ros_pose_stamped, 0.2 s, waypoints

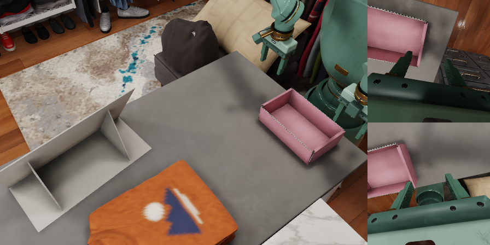R 483 -81 176, -1 -2 -100, 0 -100 2, 70. L 483 237 167, 1 0 -100, 1 100 0, 70. Base. Camera 1216 447 925, -36 -51 -78, -82 57 0
right_pose: {position: {x: 0.4826, y: -0.0810, z: 0.1756}, orientation: {x: 1.000, y: -0.002, z: -0.003, w: 0.012}}
right_gripper: {position: 0.0701}
left_pose: {position: {x: 0.4833, y: 0.2373, z: 0.1673}, orientation: {x: 0.006, y: 1.000, z: 0.001, w: 0.004}}
left_gripper: {position: 0.0696}
base: {forward: 0.0000, left: 0.0000, turn_left: 0.000}

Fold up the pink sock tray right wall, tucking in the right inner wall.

right_pose: {position: {x: 0.4825, y: -0.0812, z: 0.1754}, orientation: {x: 1.000, y: -0.002, z: -0.003, w: 0.013}}
left_pose: {position: {x: 0.4800, y: 0.2486, z: 0.1778}, orientation: {x: 0.007, y: 1.000, z: 0.003, w: 0.002}}
